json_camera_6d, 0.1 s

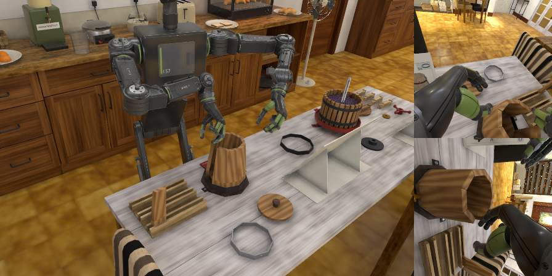R 5 2 1279, -40 92 1, 90 40 -15, 34, tips 15 22 124, 23 71 125, 6 71 125, -10 40 66, -21 39 60. L 219 -50 1264, -66 74 13, -52 -58 63, 35, tips 15 -22 124, 24 -72 125, 6 -71 125, -10 -40 66, -21 -39 60. Base. Camera 1679, 4 -83 -55
{"right": {"position": [0.005, 0.002, 1.279], "rotation": [0.143, 0.055, 0.988, 0.904, 0.399, -0.153], "gripper": 0.034, "thumb": [0.015, 0.022, 0.124], "index": [0.023, 0.071, 0.125], "middle": [0.006, 0.071, 0.125], "ring": [-0.010, 0.040, 0.066], "little": [-0.021, 0.039, 0.060]}, "left": {"position": [0.219, -0.050, 1.264], "rotation": [-0.536, -0.352, -0.767, -0.522, -0.576, 0.629], "gripper": 0.035, "thumb": [0.015, -0.022, 0.124], "index": [0.024, -0.072, 0.125], "middle": [0.006, -0.071, 0.125], "ring": [-0.010, -0.040, 0.066], "little": [-0.021, -0.039, 0.060]}, "base": [0.000, 0.000, 0.000]}

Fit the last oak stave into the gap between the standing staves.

{"right": {"position": [-0.023, 0.022, 1.236], "rotation": [0.240, 0.068, 0.968, 0.869, 0.429, -0.245], "gripper": 0.034, "thumb": [0.015, 0.022, 0.125], "index": [0.023, 0.072, 0.125], "middle": [0.006, 0.071, 0.125], "ring": [-0.010, 0.040, 0.067], "little": [-0.021, 0.039, 0.059]}, "left": {"position": [0.218, -0.050, 1.263], "rotation": [-0.536, -0.351, -0.767, -0.522, -0.577, 0.629], "gripper": 0.034, "thumb": [0.015, -0.021, 0.124], "index": [0.024, -0.071, 0.125], "middle": [0.006, -0.071, 0.126], "ring": [-0.010, -0.040, 0.067], "little": [-0.021, -0.039, 0.060]}, "base": [0.000, 0.000, 0.000]}
